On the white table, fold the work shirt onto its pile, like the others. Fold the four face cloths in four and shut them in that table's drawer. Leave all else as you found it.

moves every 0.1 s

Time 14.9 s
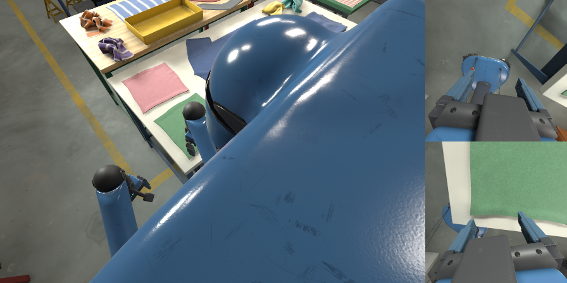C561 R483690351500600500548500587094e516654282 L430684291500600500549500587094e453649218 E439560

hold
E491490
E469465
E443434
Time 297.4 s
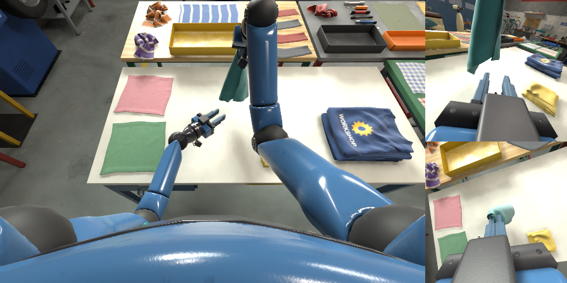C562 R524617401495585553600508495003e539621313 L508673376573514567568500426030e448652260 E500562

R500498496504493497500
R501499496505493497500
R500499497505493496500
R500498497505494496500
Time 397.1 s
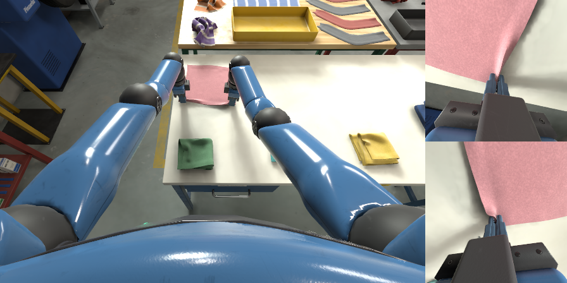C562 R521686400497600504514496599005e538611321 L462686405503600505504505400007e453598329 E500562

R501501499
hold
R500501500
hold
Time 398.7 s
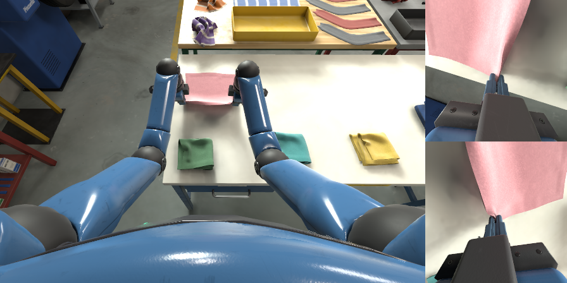C562 R524673389494597523507477597004e542635299 L464673391506597523503523403006e452634300 E500562

R503488478505498500500 L503488476504501500500
R503489477505498500500 L503489475504500500500
R503490477504498499500 L503490475505500500500
R503491477504498499500 L503491476505500499500
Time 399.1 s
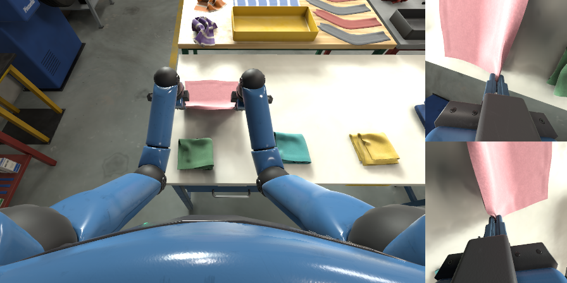C562 R525668380493595530505471595004e544642288 L466669381506595529502529404006e451642289 E500562

R502493477505498500500 L503492476504501499500
R502494477504499500500 L502493475503501500500
R502494476503499500500 L502494475503500500500
R502494476503499500500 L502494475503500500500
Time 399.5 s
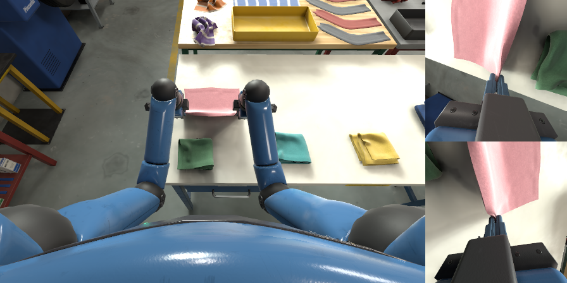C562 R526665368493593536503464593004e546647278 L467665369507593536502536407006e451647278 E500562

R502495476503500500500 L502494475503500500500
R502495476503500500500 L502495475503500500500
R502495476503500499500 L501496474502500500500
R501497475503500499500 L501496474502500500500
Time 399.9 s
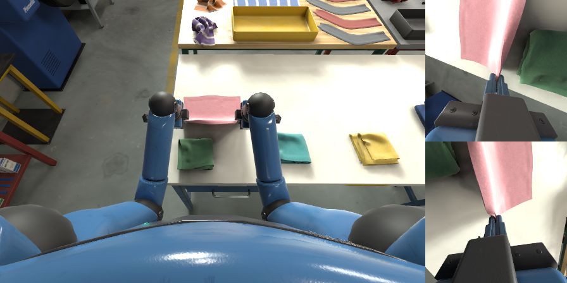C562 R527662357493591541502459591004e547650267 L468662358507591540502540408006e450650267 E500562

R501498476502499500500 L501497475503500500500
R501498480502499500500 L501498480
R501499486 L501499486501499500500
R500500494 L501500493
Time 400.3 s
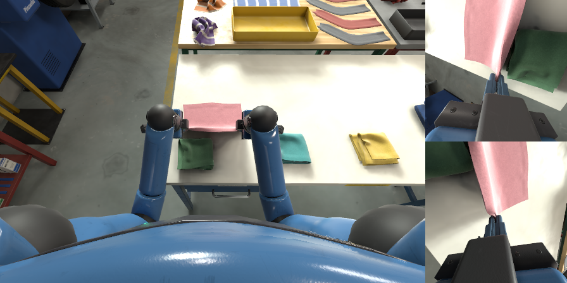C562 R528662349493590544501456590004e549652258 L468661349507590543502543410006e448652259 E500562

R500500499
hold
hold
hold
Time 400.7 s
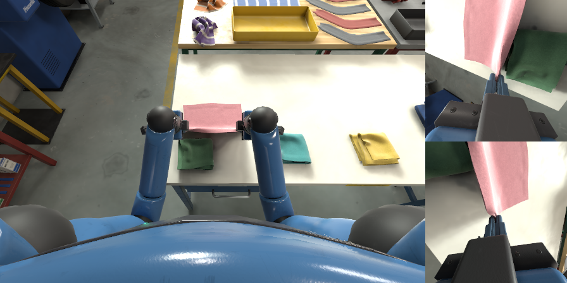C562 R528662348493590543501457590004e549652258 L468662348507590543502543410006e448652258 E500562

hold
R500498506499500500500 L500498505499501500500
R500497512497500500500 L500497510497501500500
R499496519495500500500 L500497516495500500500
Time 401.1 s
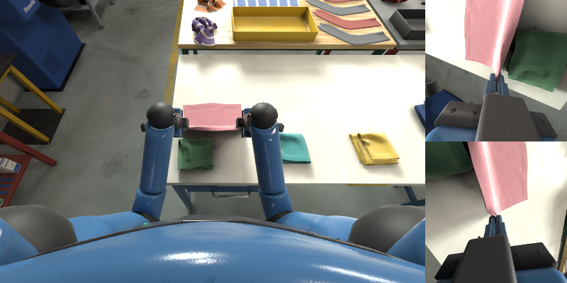C562 R528661351493591541502459591004e548652262 L468661351507591541502541409006e449652262 E500562

R499496524494500500500 L500497521493500501500
R500497526493500500500 L499497523493501501500
R500498525493499500500 L500498523493501500500
R500500524493499500500 L500500523493500500500
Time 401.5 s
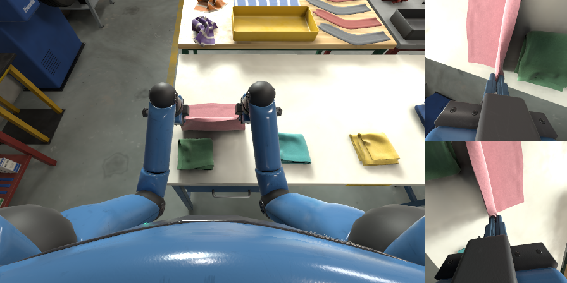C562 R528660362493595531501469595004e546647277 L468660360507595531501531405006e451647276 E500562

R500502524492500500500 L500502523492500500500
R501505524491500500500 L500505524491500500500
R501508524491500500500 L500508524491500500500
R500510524491500500500 L500510523491501500500
